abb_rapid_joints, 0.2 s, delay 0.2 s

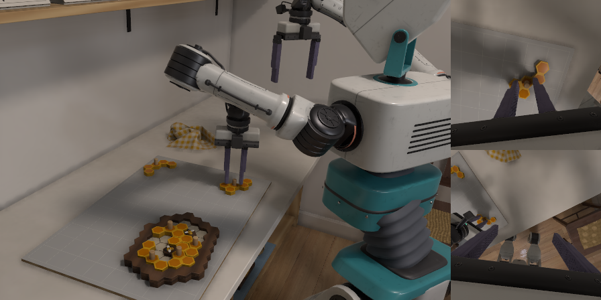R joints 116 4 -78 66 -70 112 -110, 440 10 328, 0 0 -100, 0 -100 0, 128. L joints -55 131 43 123 100 -63 32, 376 241 41, 0 0 -100, -50 -86 0, 32. Torso joints 281. Base. Camera -579 840 650, 78 -46 -41, -48 -87 5
T_ROB_R: MoveAbsJ [116.2,3.6,-77.5,66.3,-70.1,112.3,-110.4], vmax, fine, tool0;
T_ROB_R: g_MoveTo 128.0;
T_ROB_L: MoveAbsJ [-55.1,130.7,42.8,122.7,99.6,-62.8,31.6], vmax, fine, tool0;
T_ROB_L: g_MoveTo 32.4;
Set_torso [280.6];
Set_base [0.0,0.0,0.0];

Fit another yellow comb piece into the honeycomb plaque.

T_ROB_L: MoveAbsJ [-55.4,130.3,42.5,122.9,99.1,-62.1,31.4], vmax, fine, tool0;
T_ROB_L: g_MoveTo 6.0;
